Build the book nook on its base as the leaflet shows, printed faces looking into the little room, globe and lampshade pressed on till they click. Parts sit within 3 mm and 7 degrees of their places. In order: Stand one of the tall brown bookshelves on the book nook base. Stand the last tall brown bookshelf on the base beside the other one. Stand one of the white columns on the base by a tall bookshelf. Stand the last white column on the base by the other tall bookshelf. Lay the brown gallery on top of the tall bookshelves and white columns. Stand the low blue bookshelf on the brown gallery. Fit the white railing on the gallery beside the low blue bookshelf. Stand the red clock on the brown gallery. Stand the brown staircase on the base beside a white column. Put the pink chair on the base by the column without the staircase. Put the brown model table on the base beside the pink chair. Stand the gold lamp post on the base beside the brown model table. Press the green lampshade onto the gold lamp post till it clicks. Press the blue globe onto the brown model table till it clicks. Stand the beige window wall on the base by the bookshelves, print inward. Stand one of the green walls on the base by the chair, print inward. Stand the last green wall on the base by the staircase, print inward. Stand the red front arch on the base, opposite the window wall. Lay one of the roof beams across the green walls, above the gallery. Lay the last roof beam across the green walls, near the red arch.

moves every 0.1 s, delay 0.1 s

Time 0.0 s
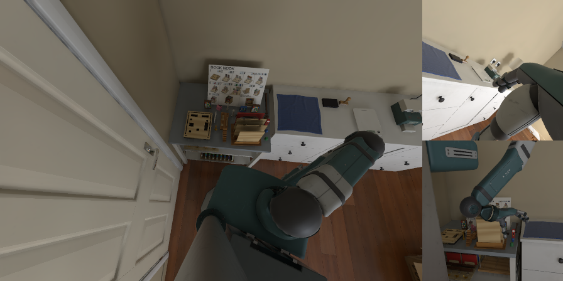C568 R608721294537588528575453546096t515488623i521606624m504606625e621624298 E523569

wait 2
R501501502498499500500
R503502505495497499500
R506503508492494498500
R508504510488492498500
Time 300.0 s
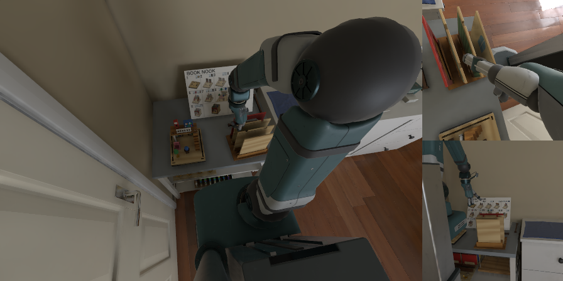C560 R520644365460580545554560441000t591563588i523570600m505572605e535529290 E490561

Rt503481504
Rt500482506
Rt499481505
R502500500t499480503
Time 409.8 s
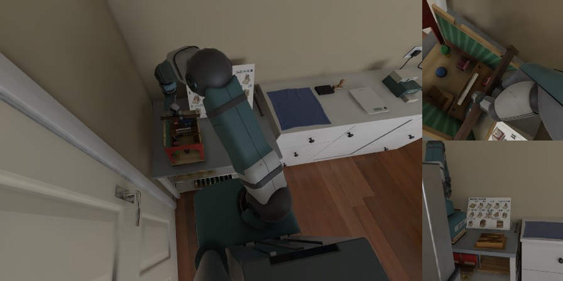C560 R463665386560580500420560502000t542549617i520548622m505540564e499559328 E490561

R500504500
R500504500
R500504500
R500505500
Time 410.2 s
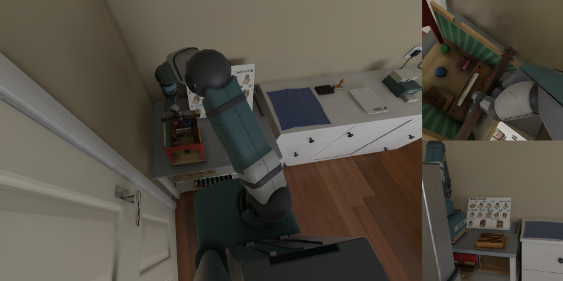C560 R462667386560580499420560502000t542550617i520548622m505540564e498560329 E490561

R500505500
R501504500
R501504500
hold
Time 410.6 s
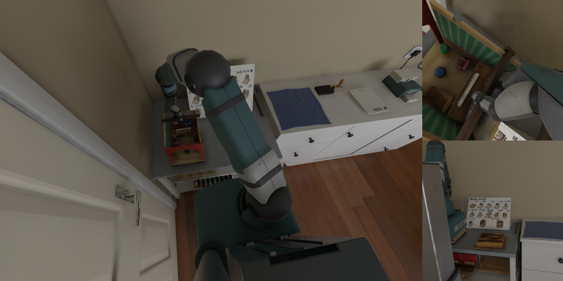C560 R462668386560580500420560502000t543550617i520547621m505540564e498560329 E490561

hold
R501502500
R501501500
R501500501
R500499501501499501500
hold
R500499500500500500500
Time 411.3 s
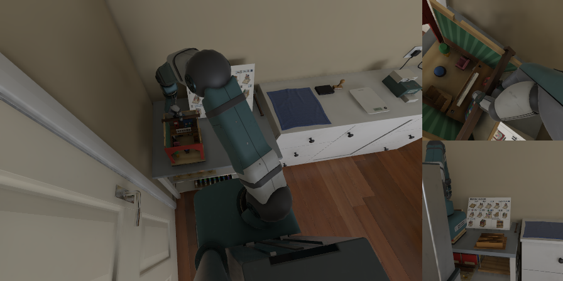C560 R462668386559581501419559502000t543550617i520548622m505540564e498560329 E490561

hold
hold
R500501500
R500503500
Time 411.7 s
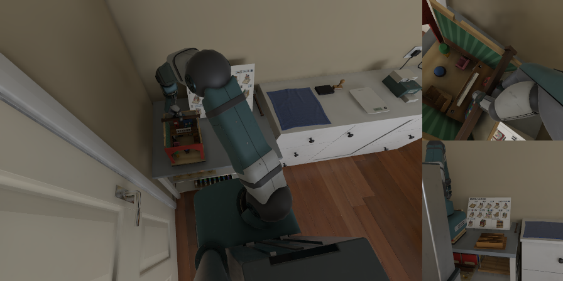C560 R462668386559580500420559502000t543550617i520548622m505540564e498560329 E490561

R500504500
R500504500
hold
hold
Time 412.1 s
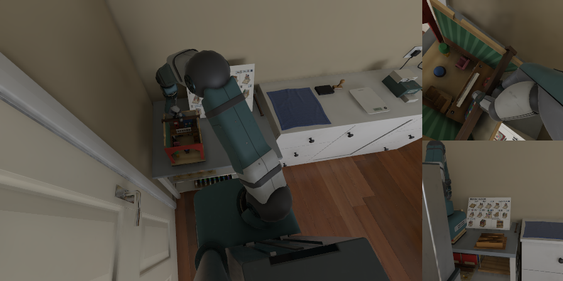C560 R462669386559581500420559502000t543550617i520547622m505540564e498561329 E490561

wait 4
Rt510488502i500499500
Rt511480504i500499500
Rt511476504i500501500
Rt511489499i500501500
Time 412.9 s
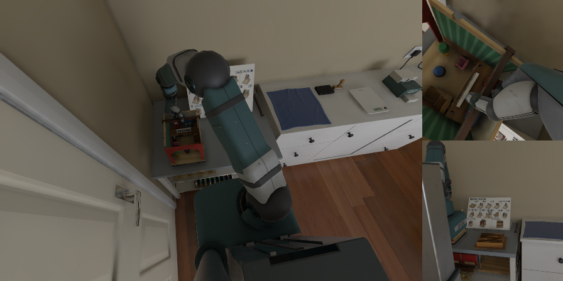C560 R462670386559580500420559502000t551538620i520546621m505540564e498561329 E490561

Rt510506494
Rt510514492
Rt509513492
Rt507508494
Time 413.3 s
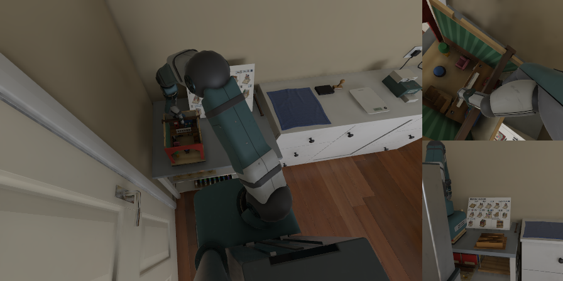C560 R462670386559580500420559502000t564539614i520547621m505540564e498561329 E490561

hold
hold
R500499501
R500498503
R500493502t498499502
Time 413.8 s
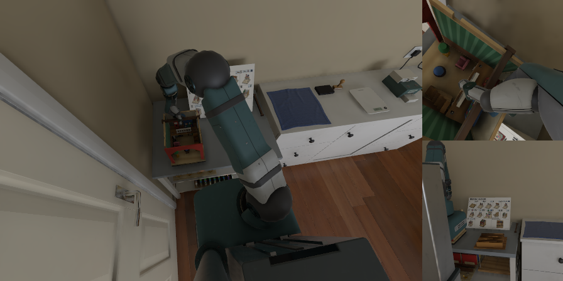C560 R462669386559580500420559502000t569545609i520547621m505540564e498561329 E490561

R500488501t495498504
R500482500t494497505
R500479500t494497504
R500486500
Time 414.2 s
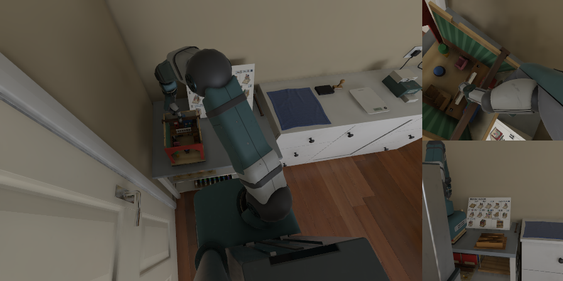C560 R462664387559581500419559502000t565543613i520547621m505540564e499559328 E490561

hold
R500500500
hold
R502499500500501500500
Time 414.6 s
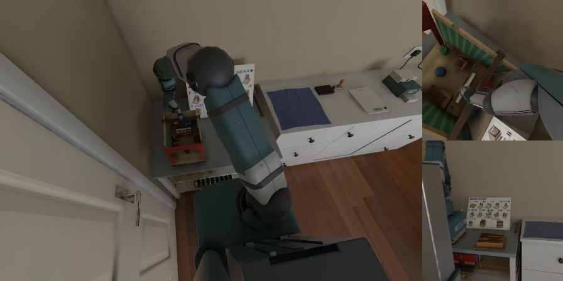C560 R462661387559581500420559502000t561541615i520547621m505540564e499557327 E490561

R508495504500507500500
R515492508500515500500
R522494511500523500500
R528498513500528500500
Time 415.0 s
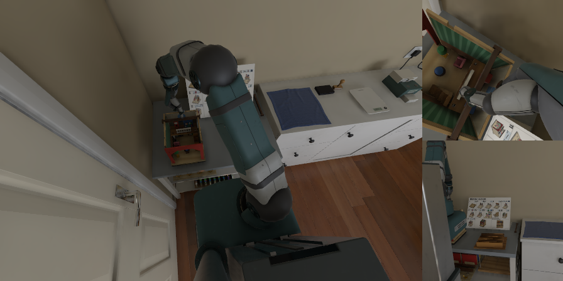C560 R466659388559581494420559511000t561541615i520547621m505540564e502557328 E490561

R530501514499530500500
R530503513499531500500
R530504512500531500500
R530504512500531500500
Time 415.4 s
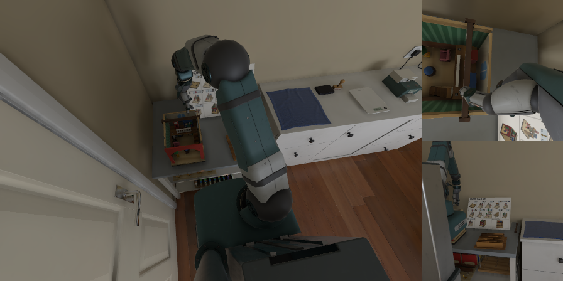C560 R478659393550580468433559544000t561541615i520547621m505540564e508556331 E490561

R530503512500531500500
R530504511500530500500
R529504510501530500500
R529504509500531500500
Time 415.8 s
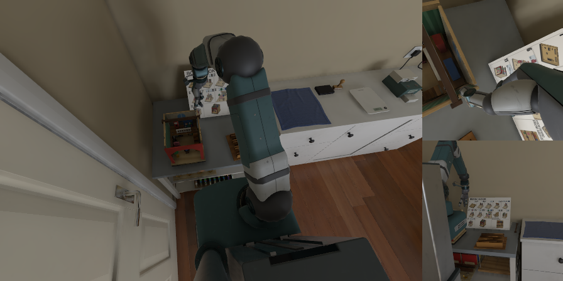C560 R490661397529580448460560570000t561541615i520547621m505540564e515556334 E490561

R529503509500530500500
R529504509500530500500
R528504509500531500500
R527504508500531500500
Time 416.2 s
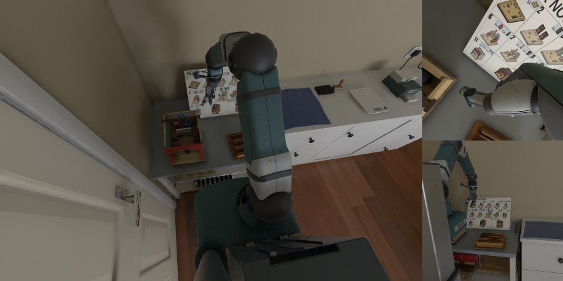C560 R502663401502580441497560580000t561541615i520547621m505540564e523556336 E490561

R527504508500530500500
R527504509500530500500
R526504509500531500500
R525504509500531500500
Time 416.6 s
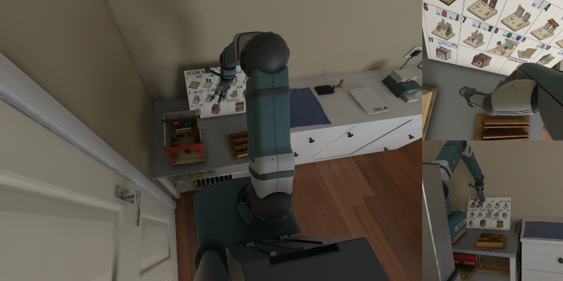C560 R513664405475580446533560573000t561541615i520547621m505540564e529556338 E490561

R525504509501531500500
R525504509501530500500
R525504510500530500500
R524504511500531500500
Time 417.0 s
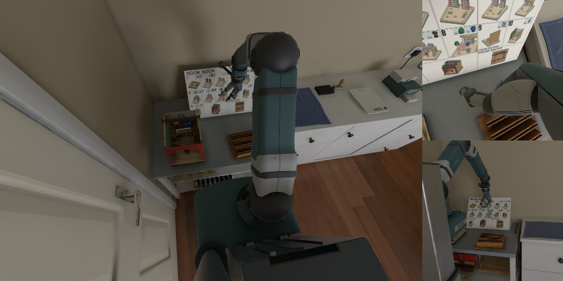C560 R523666410453580464563560550000t561541615i520547621m505540564e535557339 E490561

R524504511500531500500
R524504511500530500500
R524505512500531500500
R523505514500531500500
